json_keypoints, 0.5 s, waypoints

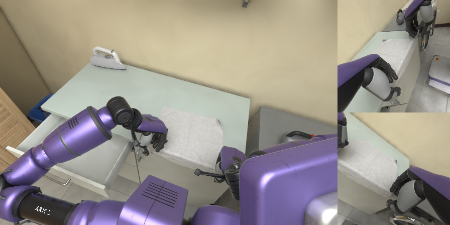R 433 151 948, 0 0 -100, 100 -6 0, 34, tips 27 52 217, 37 112 219, 7 112 219, -22 113 212, -48 117 191. L 428 500 950, -20 0 -98, -81 57 16, 34, tips 26 -51 218, 37 -112 219, 7 -112 219, -22 -113 213, -48 -117 191. Camera 6 308 1807, 62 18 -77, 34 -94 6
{"right": {"points": [432.7, 150.5, 1067.6, 405.5, 152.5, 947.6, 459.8, 149.4, 947.6], "thumb": [26.5, 51.6, 217.3], "index": [36.9, 112.5, 219.4], "middle": [7.1, 112.0, 218.9], "ring": [-21.8, 113.0, 212.5], "little": [-48.3, 116.8, 191.2]}, "left": {"points": [451.6, 500.1, 1067.2, 405.7, 515.2, 954.1, 449.4, 484.5, 945.2], "thumb": [26.5, -51.4, 217.7], "index": [37.0, -111.5, 219.2], "middle": [6.8, -112.2, 219.0], "ring": [-22.0, -113.2, 212.6], "little": [-47.8, -116.6, 191.2]}}

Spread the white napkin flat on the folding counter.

{"right": {"points": [512.1, 166.2, 1113.3, 484.8, 167.4, 993.3, 539.1, 165.9, 993.2], "thumb": [26.5, 51.7, 217.3], "index": [36.9, 113.2, 219.7], "middle": [7.1, 111.7, 219.3], "ring": [-21.7, 113.1, 212.4], "little": [-48.2, 116.7, 190.6]}, "left": {"points": [519.6, 507.0, 1111.6, 484.4, 517.5, 994.2, 533.3, 494.2, 990.0], "thumb": [26.0, -50.9, 217.2], "index": [37.3, -111.6, 219.2], "middle": [7.0, -112.2, 219.6], "ring": [-22.1, -113.4, 213.2], "little": [-48.0, -115.9, 191.3]}}
